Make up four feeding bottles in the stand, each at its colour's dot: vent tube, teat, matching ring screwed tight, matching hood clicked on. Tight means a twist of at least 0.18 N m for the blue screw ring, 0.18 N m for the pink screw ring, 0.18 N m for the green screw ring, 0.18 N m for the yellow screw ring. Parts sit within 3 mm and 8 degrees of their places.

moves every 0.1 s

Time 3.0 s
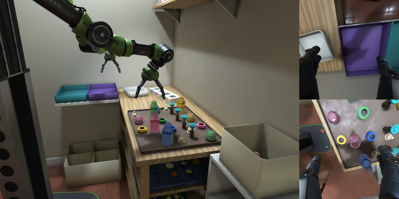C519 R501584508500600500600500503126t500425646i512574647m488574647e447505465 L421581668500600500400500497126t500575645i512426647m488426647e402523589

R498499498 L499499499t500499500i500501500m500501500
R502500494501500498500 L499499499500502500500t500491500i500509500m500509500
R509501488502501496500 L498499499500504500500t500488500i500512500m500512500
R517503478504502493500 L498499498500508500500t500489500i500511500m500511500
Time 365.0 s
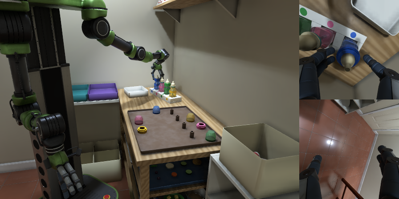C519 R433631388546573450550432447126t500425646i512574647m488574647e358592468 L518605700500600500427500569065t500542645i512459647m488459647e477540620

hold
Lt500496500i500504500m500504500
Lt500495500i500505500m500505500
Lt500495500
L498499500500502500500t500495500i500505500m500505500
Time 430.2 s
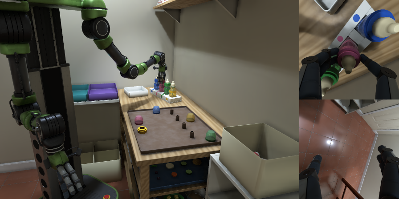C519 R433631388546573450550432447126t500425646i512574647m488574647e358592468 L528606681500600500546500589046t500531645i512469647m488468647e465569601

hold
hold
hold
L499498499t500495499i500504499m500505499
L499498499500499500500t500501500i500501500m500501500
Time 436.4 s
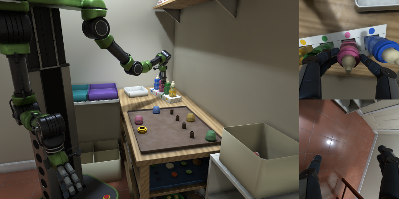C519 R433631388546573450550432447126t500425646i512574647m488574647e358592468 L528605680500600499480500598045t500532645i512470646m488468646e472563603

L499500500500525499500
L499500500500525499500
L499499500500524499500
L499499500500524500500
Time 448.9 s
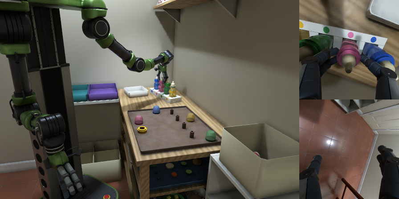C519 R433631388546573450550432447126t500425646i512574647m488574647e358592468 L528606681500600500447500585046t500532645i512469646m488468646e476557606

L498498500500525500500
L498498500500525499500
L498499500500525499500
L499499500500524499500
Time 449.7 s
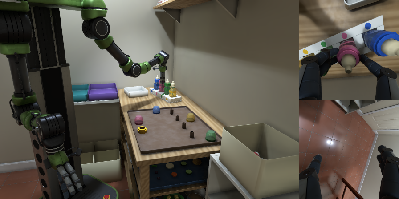C519 R433631388546573450550432447126t500425646i512574647m488574647e358592468 L528606681500600500498500600046t500532645i512469646m488468646e470566602

L499498500500524499500
L499498500500524499500
L499498500500524500500
L499498500500525500500
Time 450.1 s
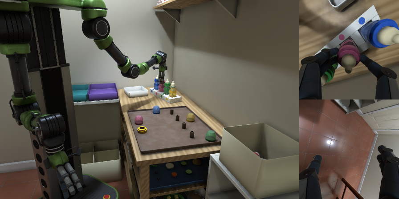C519 R433631388546573450550432447126t500425646i512574647m488574647e358592468 L528606681500600500530500595046t500532645i512469646m488468646e467568601

L499499500500524500500
L499499500500517499500
hold
hold
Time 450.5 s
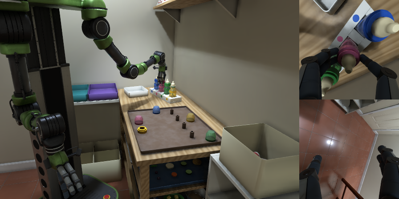C519 R433631388546573450550432447126t500425646i512574647m488574647e358592468 L528606681500600500547500588046t500532645i512469646m488468646e465569602

hold
hold
Lt500493499i500506499m500506499
L498499500500498500500t500498500i500502500m500502500
L498499499500492500500t500501500i500499500m500499500
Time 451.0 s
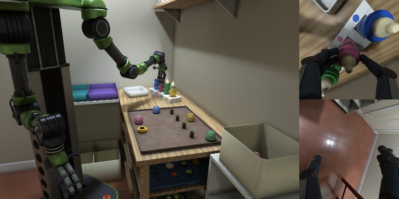C519 R433631388546573450550432447126t500425646i512574647m488574647e358592468 L528606681500600500546500589047t500532645i512468647m488468647e465569602

L498499499500484500500t500502500i500498500m500498500
L499498499500479500500t500503500i500496500m500496500
L499498499500476500500t500504500i500495500m500496500
L499498499500475500500t500506500i500495500m500495500
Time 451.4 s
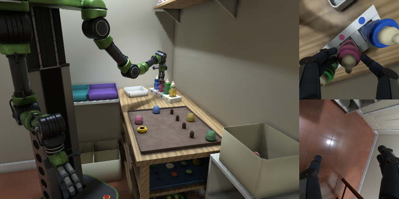C519 R433631388546573450550432447126t500425646i512574647m488574647e358592468 L528606681501600499524500597054t500536645i512464647m488464647e466568601

L499499500500475500500
L499499500500475500500
L499498500501476501500
L498498499501476501500
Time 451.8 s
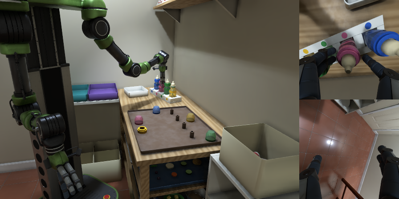C519 R433631388546573450550432447126t500425646i512574647m488574647e358592468 L528606681500600500495500600061t500540645i512462647m488462647e469566602

L498498499500476500500
L498498499500475500500
L498499499500475500500
L499499499500475500500
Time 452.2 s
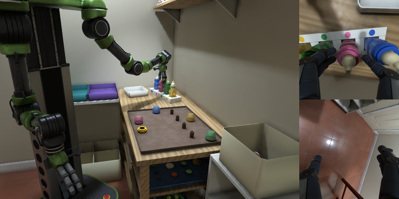C519 R433631388546573450550432447126t500425646i512574647m488574647e358592468 L528606681501600500467500594061t500540645i512462647m488462647e473562603

L499498499500476500500
L499498499500476500500
L499498499500476501500
L498499499500475501500
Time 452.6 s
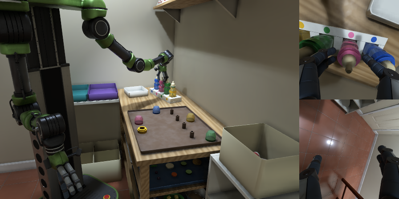C519 R433631388546573450550432447126t500425646i512574647m488574647e358592468 L528606680500600500445500583061t500540645i512462647m488462647e476558605

L498499500500475500500
L498499500500475500500
L498499500500476500500
L499498500500476500500
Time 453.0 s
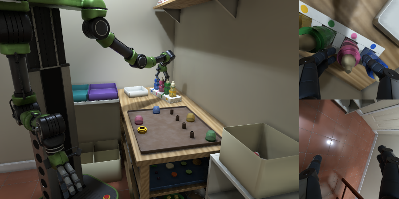C519 R433631388546573450550432447126t500425646i512574647m488574647e358592468 L528606681500600500421500562061t500540645i512462647m488461647e479552609

L499499499500476500500
L499498499500475500500
L498498499500476500500
L498498499500483500500
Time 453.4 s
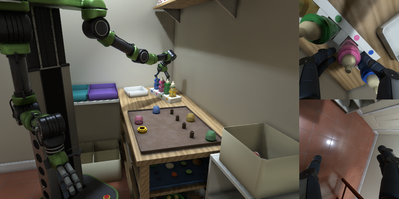C519 R433631388546573450550432447126t500425646i512574647m488574647e358592468 L528606680500600500408500540061t500540645i512462647m488461647e483544612

hold
hold
hold
hold
Lt500496500i500504500m500504500
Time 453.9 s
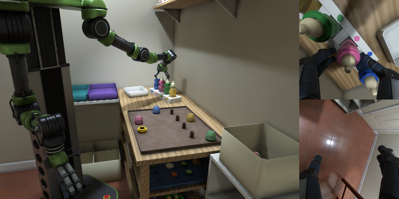C519 R433631388546573450550432447126t500425646i512574647m488574647e358592468 L528606680500600500406500533061t500540645i512462647m488461647e484541614

Lt500495500i500505500m500505500
L498499500i500505500m500505500
L498499500499502500500t500495500i500505500m500505500
L498499500500509500500t500495500i500505500m500505500
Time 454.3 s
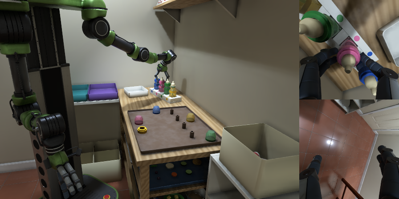C519 R433631388546573450550432447126t500425646i512574647m488574647e358592468 L528606680500600500406500534050t500534645i512467647m488467647e484541614

L499499500500516500500t500495500i500505500m500505500
L499499500500522500500t500500501i500501500m500501500
L498499500500524500500t500496499i500503499m500503499
L498499500500524500500t500492499i500506499m500506499
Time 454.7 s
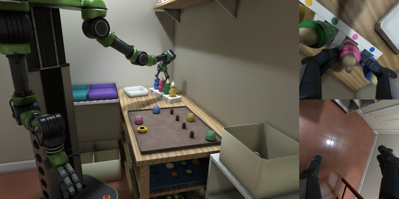C519 R433631388546573450550432446126t500425646i512574647m488574647e358592468 L528606681500600500417500556048t500533645i512469647m488468647e481547611

L498499500500524499500t500489497i500507498m500507498
L498499500500525499500i500507499m500507499
L498499500501525500500t500490498i500509499m500509499
L498499500501525500500
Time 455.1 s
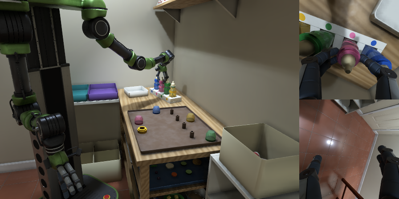C519 R433631388546573450550432447126t500425646i512574647m488574647e358592468 L528606681500600500436500577046t500531645i512469647m488468647e478555607

L499499500501524500500i500509498
L498499500500524500500m500509498
L499499500500524500500
L499499500500525499500
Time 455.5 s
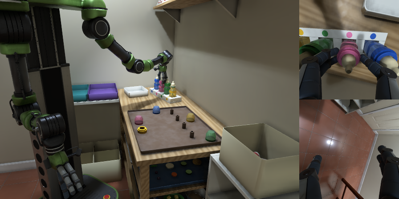C519 R433631388546573450550432447126t500425646i512574647m488574647e358592468 L528606681500600500457500590046t500532645i512469647m488469647e475560605

L499499500500525499500
L498499500501525499500
L498499500501525500500
L499499500501524500500
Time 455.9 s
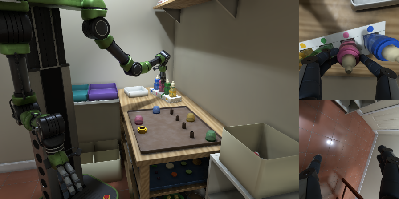C519 R433631388546573450550432447126t500425646i512574647m488574647e358592468 L528606681500600500484500599046t500532645i512469646m488469647e471564602

L499499500500524500500
L499499500500524499500
L499499500500525499500
L499499500500525499500
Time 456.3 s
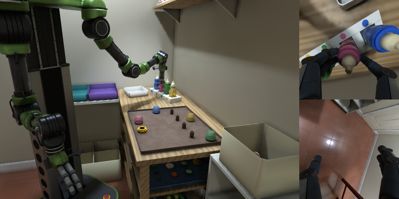C519 R433631388546573450550432447126t500425646i512574647m488574647e358592468 L528606681500600500512500599046t500532645i512469646m488469646e468567601

L499499500500525500500
L499499500500524500500
L498499500500523499500
L498499500500517499500
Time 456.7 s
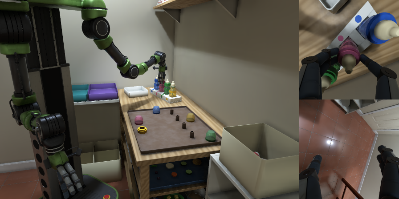C519 R433631388546573450550432447126t500425646i512574647m488574647e358592468 L528606681500600500542500591046t500532645i512469646m488469646e465568601

hold
hold
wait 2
L499499500t500493499i500506499m500506499
L499499500500498500500t500497500i500502500m500502500
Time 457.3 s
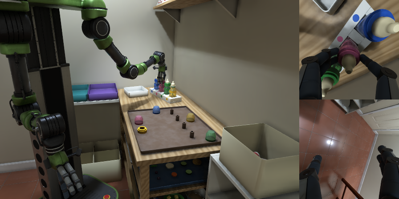C519 R433631388546573450550432447126t500425646i512574647m488574647e358592468 L528606681501600500547500588046t500532645i512469646m488469646e465569602

L499499499500491500500t500501500i500499500m500499500
L499499499500484500500t500502500i500498500m500498500
L498500499500479500500t500503500i500497500m500497500
L498499499500476500500t500504500i500496500m500496500
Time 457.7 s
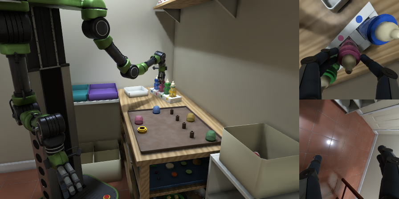C519 R433631388546573450550432447126t500425646i512574647m488574647e358592468 L528606681501600500534500594050t500535645i512467647m488467647e466568601

L499499499500475500500t500506500i500494500m500495500
L499499500500475500500
L499499500500475500500t500503500m500497500
L499498500500476500500
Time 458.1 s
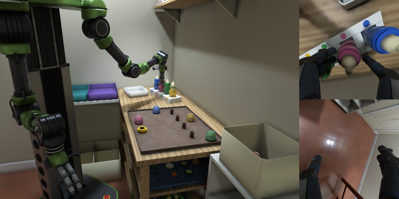C519 R433631388546573450550432447126t500425646i512574647m488574647e358592468 L528606681501600499509500600060t500540645i512462647m488463647e468566602

L499498499500476501500
L499498499500476501500
L499498500500475501500
L499499500500475500500
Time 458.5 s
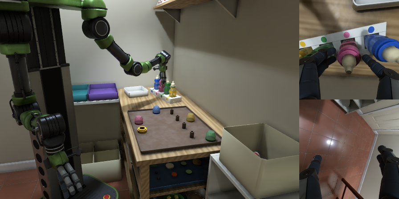C519 R433631388546573450550432447126t500425646i512574647m488574647e358592468 L528606681500600500477501597061t500540645i512462647m488462647e472563603

L498499500500475500500
L498499499500476500500
L498499499500476500500
L499499499500476500500
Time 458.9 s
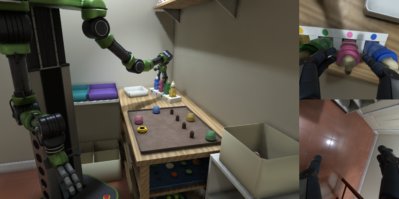C519 R433631388546573450550432447126t500425646i512574647m488574647e358592468 L528606681501600500454501589061t500540645i512462647m488462647e475559605

L499499499500475500500
L499499500500475501500
L498499500500475501500
L498498499500476500500
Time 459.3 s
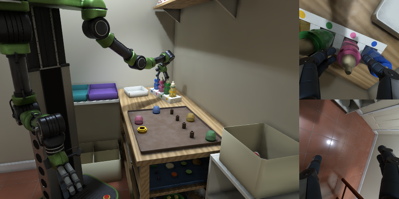C519 R433631388546573450550432447126t500425646i512574647m488574647e358592468 L528606681500600500428500569061t500540645i512462647m488462647e479553608

L498498499500476500500
L498498499500475500500
L498499500500475500500
L498498500500477500500
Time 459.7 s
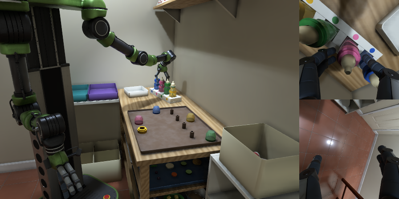C519 R433631388546573450550432447126t500425646i512574647m488574647e358592468 L528606681500600500411500546061t500540645i512462647m488462647e482545612

L498498500500484500500
L498498499500491500500
hold
hold
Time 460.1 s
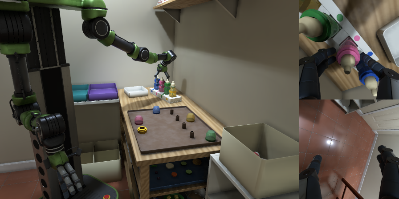C519 R433631388546573450550432447126t500425646i512574647m488574647e358592468 L528606681500600500406500533061t500540645i512462647m488462647e484541614

hold
Lt500496500i500504500m500504500
L499499500t500495500i500505500m500505500
L499499500500501500500t500495500i500505500m500505500
L499498500500502500500t500495500i500505500m500505500
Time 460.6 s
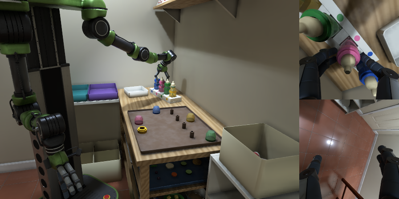C519 R433631388546573450550432447126t500425646i512574647m488574647e358592468 L528606681500600500406500533053t500536645i512465647m488465647e484540614

L498499500500506500500t500495500i500505500m500505500
L498499499500511500500t500495500i500505500m500505500
L498499499500514500500t500501500i500501500m500501500
L498499500500516500500t500497499i500503499m500503499
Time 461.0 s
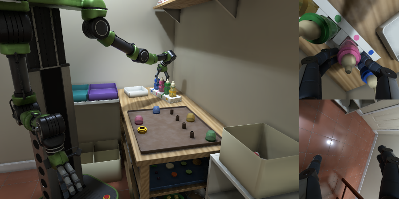C519 R433631388546573450550432447126t500425646i512574647m488574647e358592468 L528606681500600500409500542048t500533646i512468647m488468647e483544612

L498499500500516500500t500492499i500506499m500505499
L499499500500516500500t500489497i500508498m500507498
L499499499500517500500t500490498
L499499499500517500500t500490498i500509499m500508499
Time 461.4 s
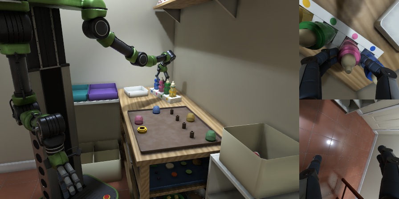C519 R433631388546573450550432447126t500425646i512574647m488574647e358592468 L528606681500600500419500558046t500532645i512468646m488469646e481549610

L499499499500517500500
L499499500500516499500
L498499500500516499500i500509498
L498499500500516499500
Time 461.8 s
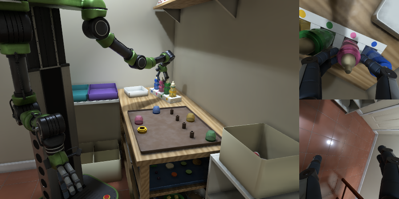C519 R433631388546573450550432447126t500425646i512574647m488574647e358592468 L528606681500600500430500571046t500532645i512468647m488469647e478554608

L498499500500517500500
L498499500500516500500
L498499500500513500500
L499499500500498500500
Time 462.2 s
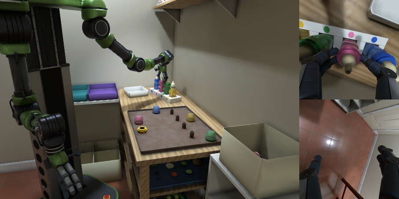C519 R433631388546573450550432447126t500425646i512574647m488574647e358592468 L528606681500600499444501583046t500532645i512468647m488469647e476557606

hold
hold
hold
hold
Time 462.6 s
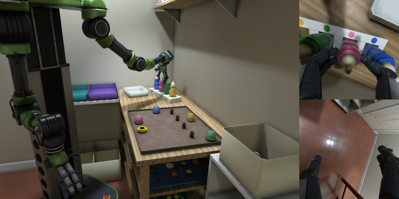C519 R433631388546573450550432447126t500425646i512574647m488574647e358592468 L528606681500600499441500581046t500532645i512468647m488469647e477556606

L498499499t500489498i500511498m500510498
Lt500483496i500515497m500514497
L498500499t500482495i500516496m500515496
L499501500500502500500
L499501500500503500500t500482495i500516496
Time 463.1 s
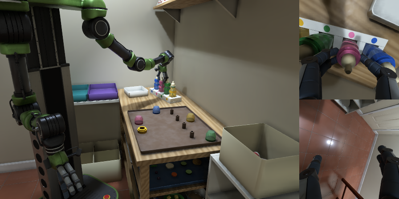C519 R433631388546573450550432447126t500425646i512574647m488574647e358592468 L528606681500600500442500581045t500531645i512468646m488470646e477556606

L499501500500505500500
L498501500500505500500
L498501500500505500500
L498501499500505500500
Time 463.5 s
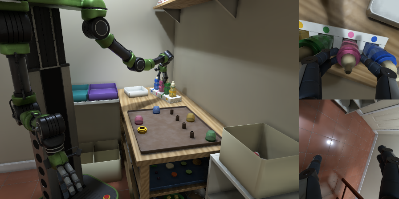C519 R433631388546573450550432446126t500425646i512574647m488574647e358592468 L528607681500600500445500584045t500531645i512468646m488470646e477557606

L498501499500505500500
L499499500500499500500
hold
hold
